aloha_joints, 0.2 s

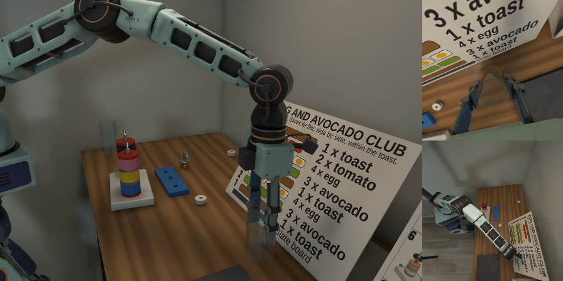R joints 49 60 -22 58 21 66 -40, 366 -558 76, 0 1 -100, -49 -87 0, 58. Torso joints 405. Base. Camera -108 -864 452, 68 65 -34, 69 -73 1
[0.847, 1.047, -0.388, 1.011, 0.369, 1.150, -0.699, 0.42, 0.405, 0.000, 0.000, 0.000]

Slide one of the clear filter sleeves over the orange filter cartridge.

[0.806, 0.965, -0.410, 1.101, 0.368, 1.148, -0.700, 0.33, 0.405, 0.000, 0.000, 0.000]
